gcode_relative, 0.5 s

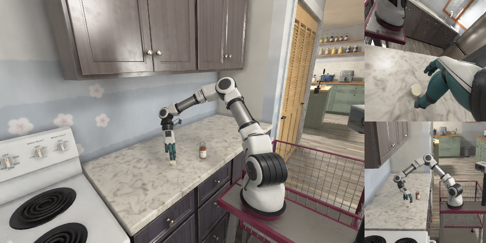R 350 -580 72, 0 0 -100, 61 79 0, 80, tips 15 -1 124, 24 94 126, 6 94 125, -10 40 66. Camera 891 77 531, -66 -69 -30, -71 70 -4

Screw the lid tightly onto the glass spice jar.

G91 G1 X0.3 Y-0.5 Z-4.5 A0.1 B0.0 C0.0 S80.1
